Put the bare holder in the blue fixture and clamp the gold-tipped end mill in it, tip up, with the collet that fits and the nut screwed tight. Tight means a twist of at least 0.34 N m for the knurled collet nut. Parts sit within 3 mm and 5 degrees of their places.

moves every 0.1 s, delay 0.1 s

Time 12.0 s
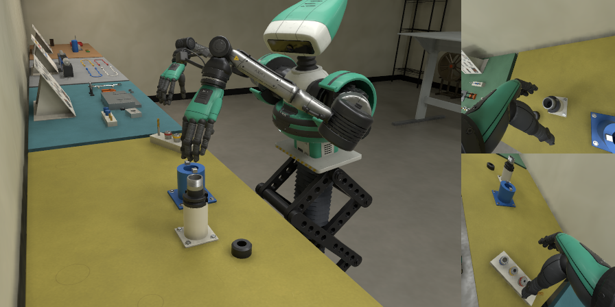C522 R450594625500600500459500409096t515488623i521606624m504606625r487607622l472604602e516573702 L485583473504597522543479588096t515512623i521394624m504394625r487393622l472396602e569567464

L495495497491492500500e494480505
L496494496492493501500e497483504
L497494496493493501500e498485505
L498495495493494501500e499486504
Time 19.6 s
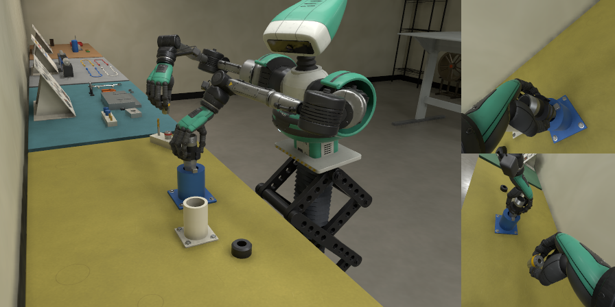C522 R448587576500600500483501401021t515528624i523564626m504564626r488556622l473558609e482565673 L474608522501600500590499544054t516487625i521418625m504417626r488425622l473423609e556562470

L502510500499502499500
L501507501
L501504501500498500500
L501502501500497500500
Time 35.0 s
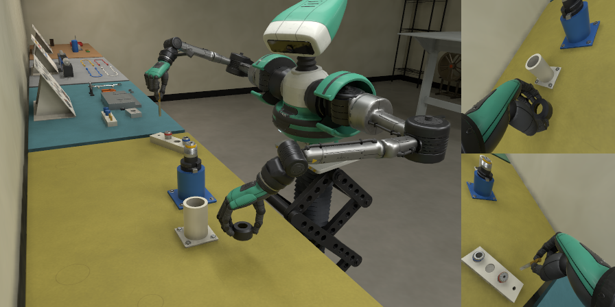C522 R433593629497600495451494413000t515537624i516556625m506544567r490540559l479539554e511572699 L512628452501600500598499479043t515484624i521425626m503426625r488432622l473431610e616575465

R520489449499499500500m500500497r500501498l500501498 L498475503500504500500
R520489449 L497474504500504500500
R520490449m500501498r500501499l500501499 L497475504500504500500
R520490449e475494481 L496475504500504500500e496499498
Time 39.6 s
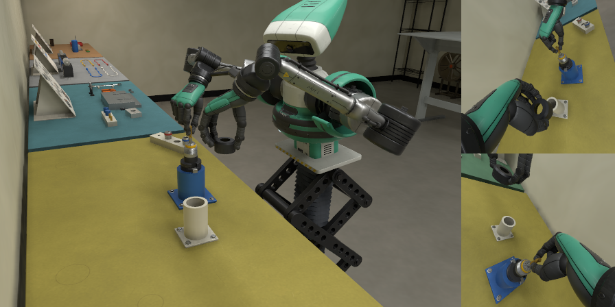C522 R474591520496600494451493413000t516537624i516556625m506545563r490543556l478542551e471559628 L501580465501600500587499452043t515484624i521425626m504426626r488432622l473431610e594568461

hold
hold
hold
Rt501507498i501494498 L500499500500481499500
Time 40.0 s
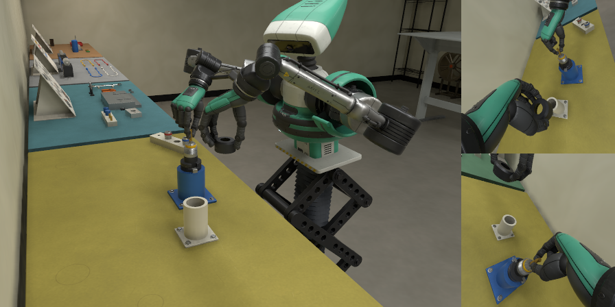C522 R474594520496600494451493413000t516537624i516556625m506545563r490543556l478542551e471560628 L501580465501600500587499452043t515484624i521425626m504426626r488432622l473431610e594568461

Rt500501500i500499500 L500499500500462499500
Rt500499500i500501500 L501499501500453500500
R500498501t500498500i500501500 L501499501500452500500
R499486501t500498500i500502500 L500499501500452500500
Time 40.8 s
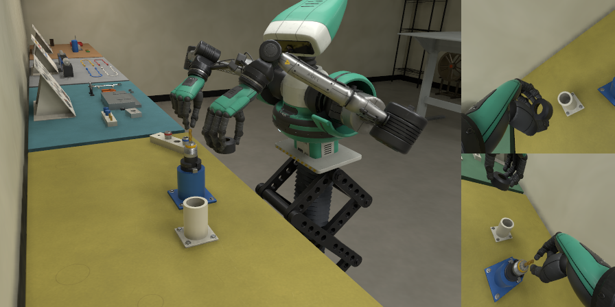C522 R474585523496600494452493413006t516532624i515561626m506545564r490542556l478541551e472557630 L500580467500600501586499551043t515484624i521425626m504426626r488432622l473431610e596567461

R483493554501492499500i500508500m500500504l501499504 L479498543499480500500e455484504
R483500556501492499500m500500505r500500504l500500503 L480498543500480500500e451484508
R483501555502491499500m500500504r500500502l500500502 L480498542500480499500
R483500555502491500500r500500502 L480497541500480500500e452477518
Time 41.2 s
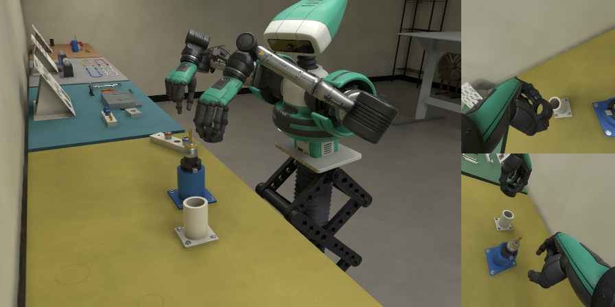C522 R467580543497600494462494408024t516520624i515574626m506544570r490541563l478540557e473560650 L492579484500600500567500574043t515484624i521425626m504426626r488432622l473431610e579561463

R483500555502492500500 L480498541500480500500e457469523
R484501556502492499500m500500501r500500502l501500501 L481498542500480500500e461465528
R483500556502492499500 L481497542500480500500e461467533
R482500556502492499500 L480497542500480500500e463468538
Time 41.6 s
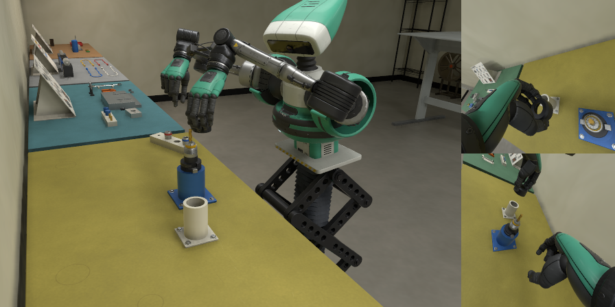C522 R461580566498600496473496404024t516519624i515574626m506544574r490541565l478540558e479566668 L483579501499600500544500590043t515484624i521425626m504426626r488432622l473431610e560550472

R483500556501492499500 L480500540500480500500e466470542
R483501555501491499500l500499501 L484512534500480500500e471477540
R483500555502491500500 L488523526500480500500e477485534
R483500555502492500500 L493531514500482500500e485490525
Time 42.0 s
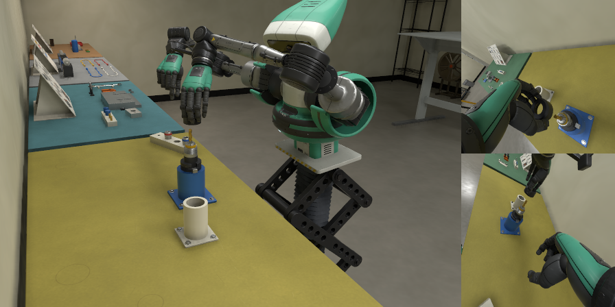C522 R454580589499600497484497401024t516519624i515574626m506544574r490541566l479539559e488569683 L476580517499600500517501599043t515484624i521425626m504426626r488432622l473431610e546539488

R483500554502492499500 L498532504500485501500e491492518
R483500553502492499500 L500530500500489501500e495494512
R485499549502493500500 L501525500501492500500e496496509
R490499533501495500500 L500515500501496500500e498495507
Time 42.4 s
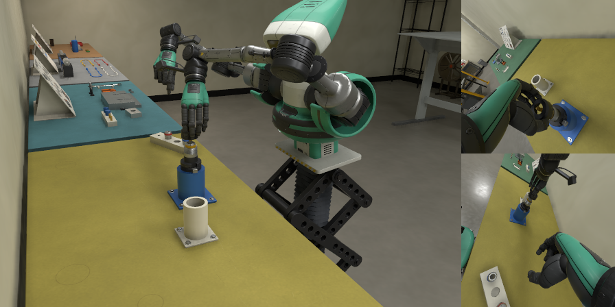C522 R447581611500600499496499400024t516519624i515574626m506544574r490541566l479539560e496570690 L474593520499600499495501600043t515484624i521425626m504426626r488432622l473431610e541535496

R496500514 L500506500500498500500e500495506
R499500502 Le501496503
L501499499
hold
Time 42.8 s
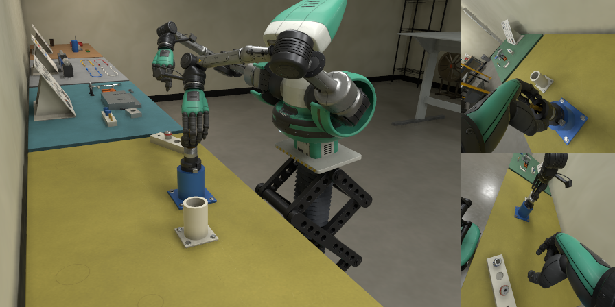C522 R444581620500600499501499400025t516519624i515574626m506544574r490541566l479539560e498571691 L474597520499600499490501600043t515484624i521425626m504426626r488432622l473431610e541534499

hold
L502501499
L503504498
L503506498
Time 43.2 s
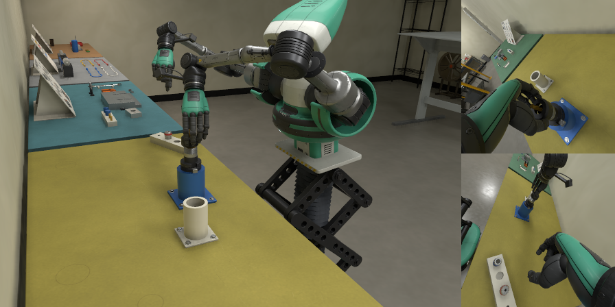C522 R444581620500600500501500400025t516519624i515574626m506544574r490541566l479539560e498570691 L474597520499600499490501600043t515484624i521425626m504426626r488432622l473431610e541534498

L501506499
L500504500
L500503500500503499500
L500501500500522499500
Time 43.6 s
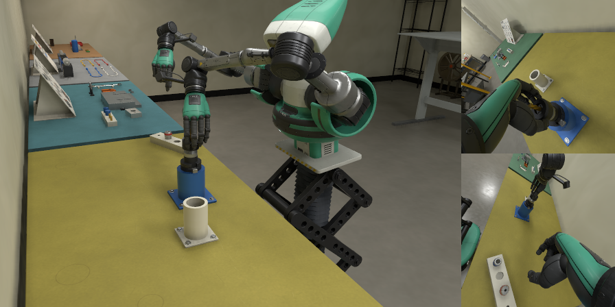C522 R444581620500600500501500400025t516519624i515574626m506544574r490541566l479539560e498570691 L475600519499600499490500600043t515484625i521425626m504426626r488432622l473431610e541534498

L500500500500542500500e524495477
L500500500500554501500
L500501500500556500500e536504464
L500501501500557500500
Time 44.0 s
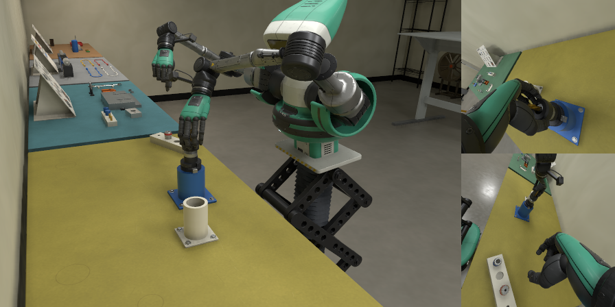C522 R444581620500600500501500400025t516519624i515574626m506544574r490541566l479539560e498570691 L474600520500600500538501593043t516484625i521426625m504427625r488432622l473431610e549534490

L500501501500557500500e538518463
L501501501501557500500t498485497
L501501501501556500500e532525471
L500501501501554500500
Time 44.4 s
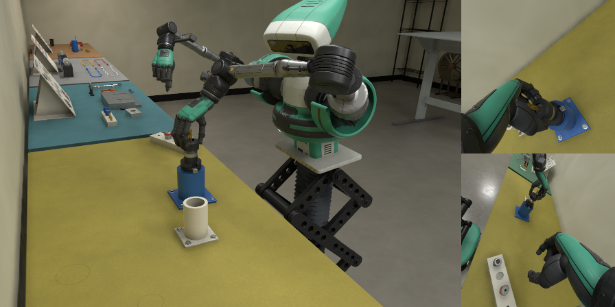C522 R444581620500600500501500400025t516519624i515574626m506544574r490541566l479539560e498570691 L474600520500600499589500546043t517484625i521425625m504427625r488432622l473431610e563540475

L500501501501551500500
L500501501501549500500
L500500500501549500500e494536490
L500500500501550500500
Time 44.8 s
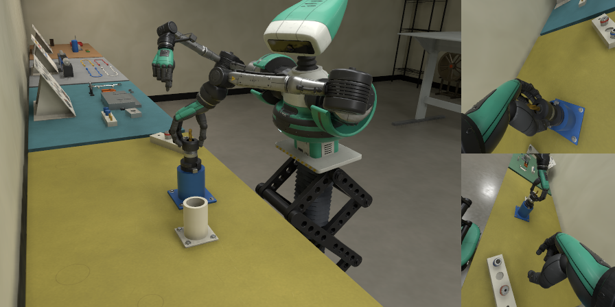C522 R444581620500600500501500400025t516519624i515574626m506544574r490541566l479539560e498570691 L475601521501600499597499474043t515484624i521425625m504426625r488432622l473431610e569551468

L501501500501553500500
L501500500500556500500
L500501500500557499500
L500501500500557499500
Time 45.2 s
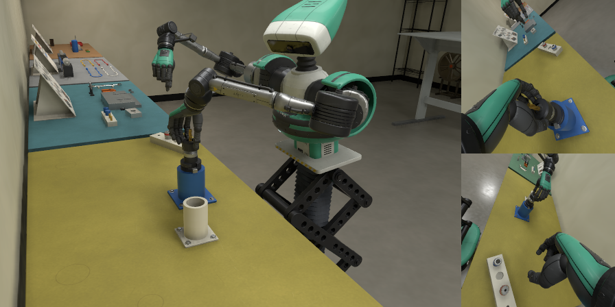C522 R444580620500600500501500400025t516519624i515574626m506544574r490541566l479539560e498571691 L475601521500600499555499417043t515484624i521425625m504426625r488432622l473431610e560562468

L500501500500557499500e454504530
L500501500500557499500e456496535
L500500500499557499500
L500500500499554499500e465494539
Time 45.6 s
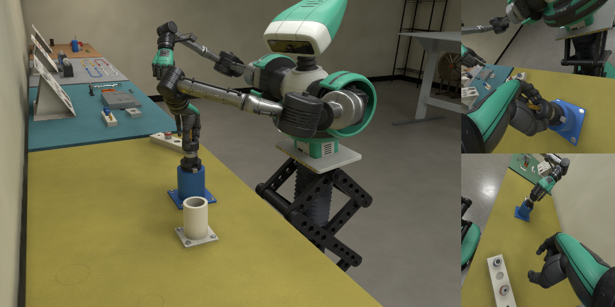C522 R444580620500600500501500400025t516519624i515574626m506544574r490541566l479539560e498570691 L475601521500600499470499405043t515484624i521425625m504426625r488432622l473431610e543565479

L500500501499547499500e475481536
L501501501499541500500e484462534
Re499500500 L501501501498540500500e489452540
L500500500498542500500e491452547
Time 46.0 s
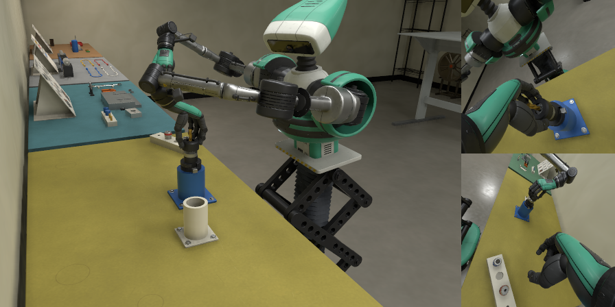C522 R444581620500600500501500400025t516519624i515574626m506544574r490541566l479539560e498570691 L475601520500600500416500445043t516484624i521426625m504427625r488432622l473431610e532557493

L499499500498542500500e495463543
L500499500499529500500e497479527
hold
hold
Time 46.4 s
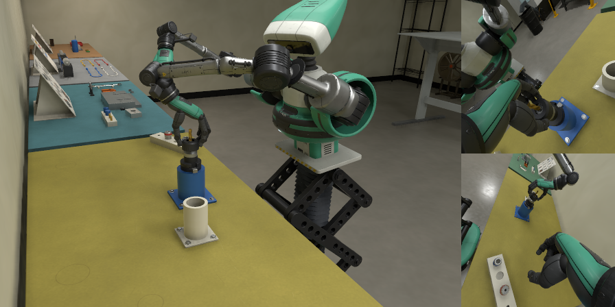C522 R444581620500600500501500400025t516519624i515574626m506544574r490541566l479539560e498571691 L475601520500600499400500495043t516484624i522426625m504427625r488432622l473431610e530543508

hold
L499499499498500500500t499488499i499507499m501503500
L499500498498496500500t500495500i500503500m500501500
L499500499499478501500t500501500i501500500m500500499e501509486
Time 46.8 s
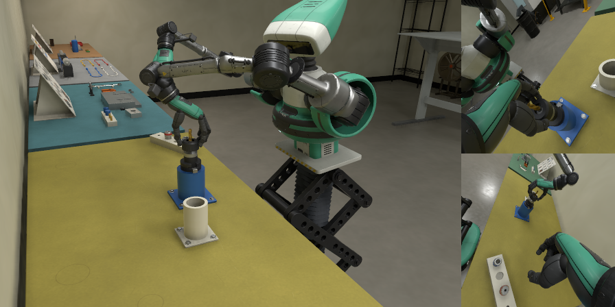C522 R444581620500600500501500400025t516519624i515574626m506544574r490541566l479539560e498571691 L475601520500600498400500496043t515484624i521426625m504426626r488432622l473431610e530542509

L499501499500458501500t501502500i500499500m500499500r500498500l500498500e506519468
L500501498500448500500t501502500i500499500m500499500r500497500l500497500e512523458
L500500497500445500500t501503500i499498500m500499500r500497500l500496500
L500499499500445500500t500505500i500495500m500495500r500494500l500494500e529512455
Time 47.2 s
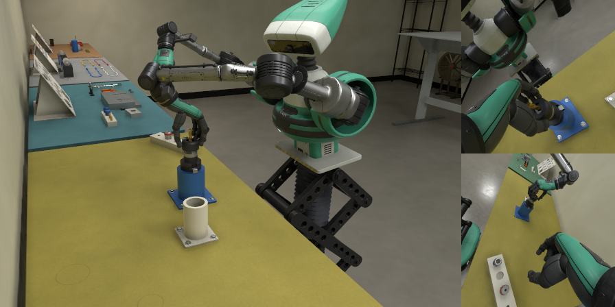C522 R444581620500600500501500400025t516519624i515574626m506544574r490541566l479539560e498571691 L475601520500600497413499451048t516486624i522423626m504423626r488431622l473429610e532548499

L500498501501444500500t500502500i499495500m500495499r500489500l500489500e534516452
L501499500501444500500m500496499r500489500l500490500
L501500499501445501500t499499500m500499500
L501499500501445501500i500500499
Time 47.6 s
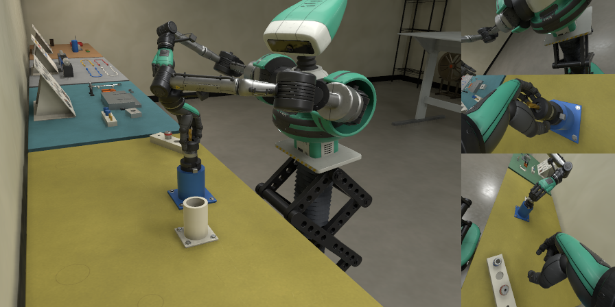C522 R444581620500600500501500400025t516519624i515574626m506544574r490541566l479539560e498570691 L475601520502600497472498404056t516489624i521418626m504418625r488420622l473418610e544553481

L501499501501445501500i500501500m500501500
L501499501501445501500e544483484
L500498500500445501500
L500498501500448501500e532467503
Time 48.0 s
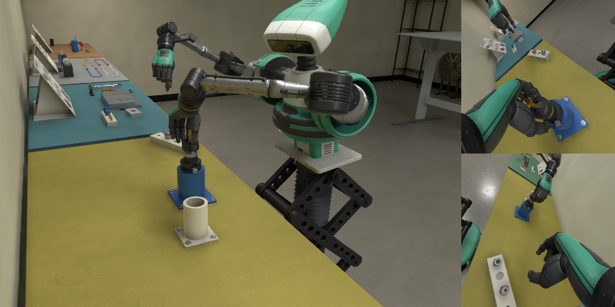C522 R444581620500600500501500400025t516519624i515574626m506544574r490541566l479539560e498570691 L475601520502600499547498412055t515489624i521418626m504418625r488417622l473416610e562550471

L500499502500451501500
L500500502500453501500e515453524
L500499501500454501500
L501499500500454500500
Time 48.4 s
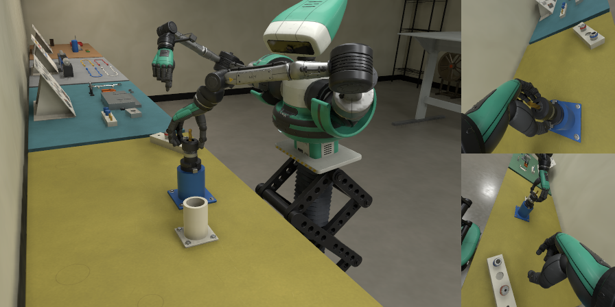C522 R444581620500600500501500400025t516519624i515574626m506544574r490541566l479539560e498571691 L475601520502600501590499456055t515489624i521419626m504418625r488417622l473416610e571535475

L501500499500455500500e494465537
L500499499499455500500e487484523
L500499499499452500500e477500511
L500499498499448500500e467510506
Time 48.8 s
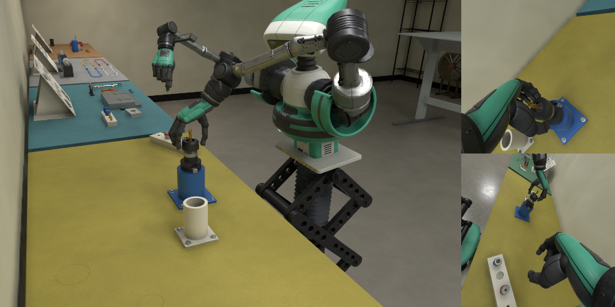C522 R444581620500600500501500400025t516519624i515574626m506544574r490541566l479539560e498571691 L475601520500600502597499526055t515489624i521419626m504418625r488417622l473416610e570521489

L499499498499446500500e460515509
L499499499499445500500
L500500500499445499500
L500498501499445499500
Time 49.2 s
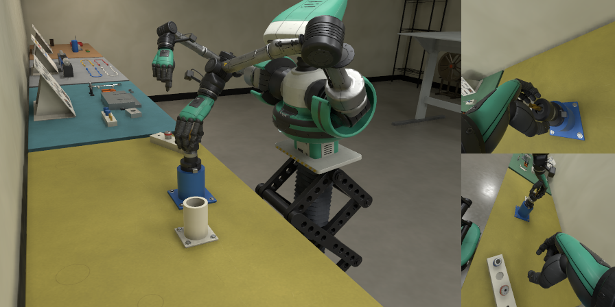C522 R444581620500600500501500400025t516519624i515574626m506544574r490541566l479539560e498571691 L474600519498600502553499585055t515489624i521419626m504418625r488417622l473416610e556525493

L501499500499445499500e462515525
L501500500499445499500
L501501499500445499500
L501501499500446499500e475516522
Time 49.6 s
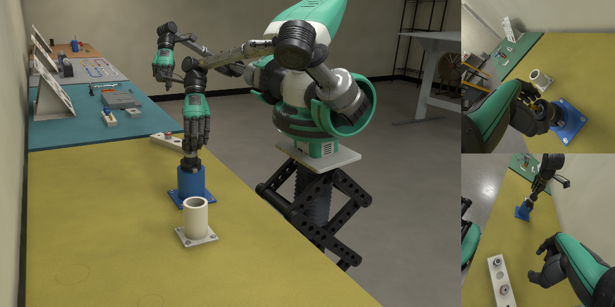C522 R444580620500600500501500400025t516519624i515574626m506544574r490541566l479539560e498570691 L474600519497600499479500598055t515489624i521419626m504418625r488417622l473416610e541529504

L500501500500452499500
L500500501500460499500e485513513
L501501501500465499500e490508513
L501500500500475500500e495500514
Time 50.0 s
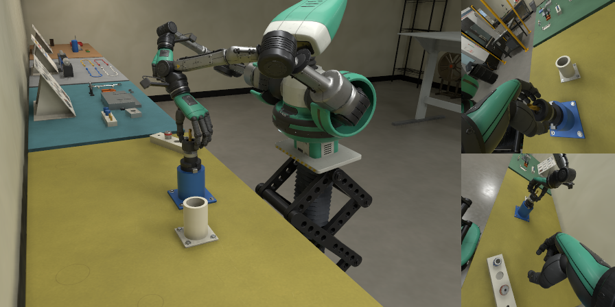C522 R444581620500600500501500400025t516519624i515574626m506544574r490541566l479539560e498570691 L474600519499600498422500562055t515489624i521419626m504418625r488417622l473416610e533536511

L500500500500488501500
hold
hold
Lt500499500m500501500r500501500l500499500
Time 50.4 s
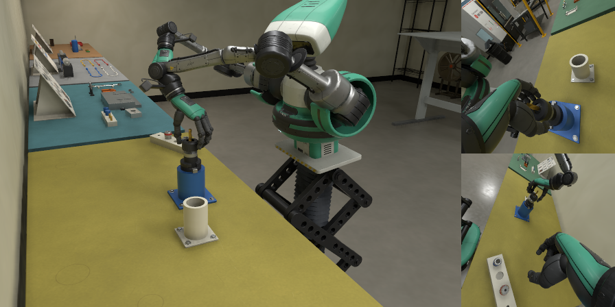C522 R444581620500600500501500400025t516519624i515574626m506544574r490541566l479539560e498571691 L475600519498600497409500542055t515489624i521419626m504418625r488417622l473416610e532536514

L500499500501500499500t500494500i500506500m500506500r500506500l500505500
L500498500t500493500i500507500m500507500r500507500l500506500
L500499500501500499500i500503500m500501500r500506500l500506500
L500500500501504499500t501491499i500503499m500500499r500504500l500504500
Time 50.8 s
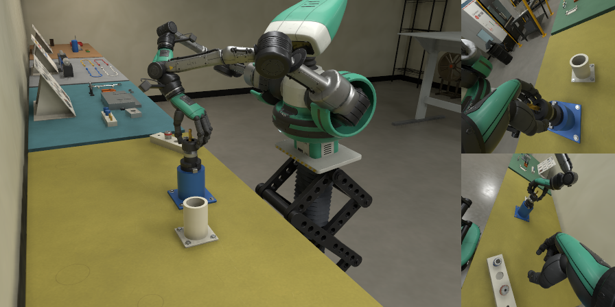C522 R444581620500600500501500400025t516519624i515574626m506544574r490541566l479539560e498571691 L475600519499600498409500542046t515485624i521424626m504423625r488423622l473421610e531536514

L500500500500522499500t501487498i500505499m500502499e505497494
L501500500500541500500
L501499500500552500500t499487498i500507499m500504500r500503500l500503500e519479491
L502499500500555500500
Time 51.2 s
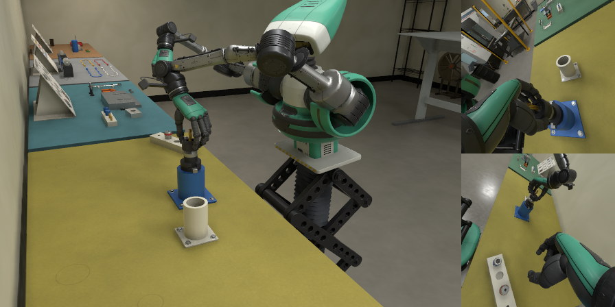C522 R444581620500600500501500400025t516519624i515574626m506544574r490541566l479539560e498571691 L474600519500600499431500573044t517483624i521424625m504423625r488426622l473424610e533534512

L502499500500556500500e525484477
L502499499500556500500t498487498
L502500499500555500500t497487498
L502500499499555500500
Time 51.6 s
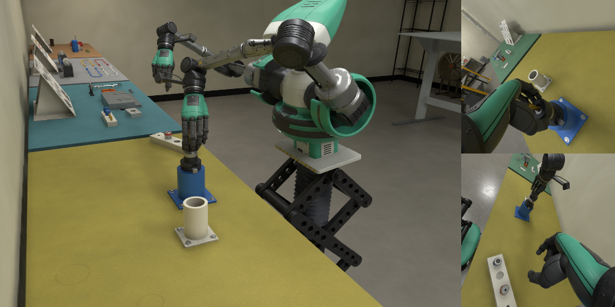C522 R444581620500600500501500400025t516519624i515574626m506544574r490541566l479539560e498571691 L474600520500600500502500600044t517483624i521425625m504424625r488429622l473427610e543528504

L502500500500555501500
L502500499500556501500e537508458
L502500499500556500500
L502500499500556500500e536520460
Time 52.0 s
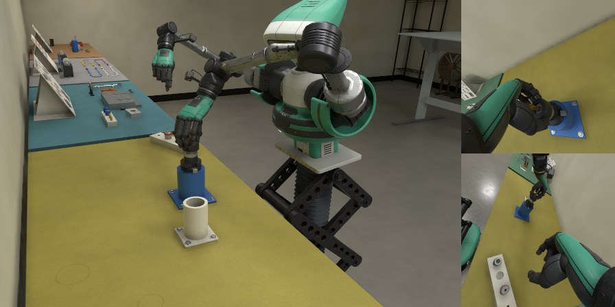C522 R444581620500600499501499400025t516519624i515574626m506544574r490541566l479539560e498571691 L474600520500600499564500577043t517483624i522424625m504424625r488429622l473427610e556528489

L502501498500555500500
L502501498501555501500t496488498
L501500498501553501500e519531475
L500500498501550501500e510535479
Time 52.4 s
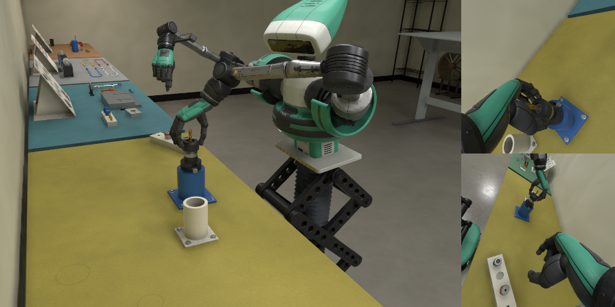C522 R444581620500600500501500400025t516519624i515574626m506544574r490541566l479539560e498570691 L475601521501600499600499500043t516482624i522424625m504423625r488429622l473427610e568538474

L500500498500550501500e498546481
L499500497501551500500e488551485
L499501497501553500500
L499501497501554500500
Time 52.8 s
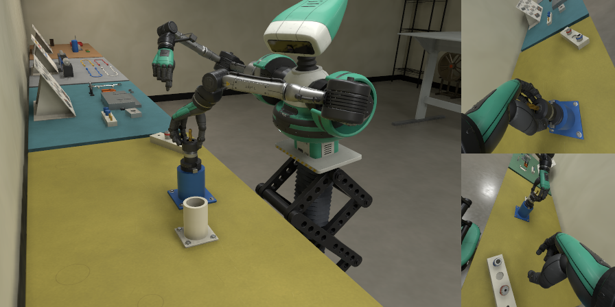C522 R444580620500600500501500400025t516519624i515574626m506544574r490541566l479539560e498570691 L475601521501600498582499443044t515482624i522424625m504423625r488429622l473427610e568554467

L499500498501555500500
L498500499501556500500e458512519
L498501499501556500500
L498500499500556500500
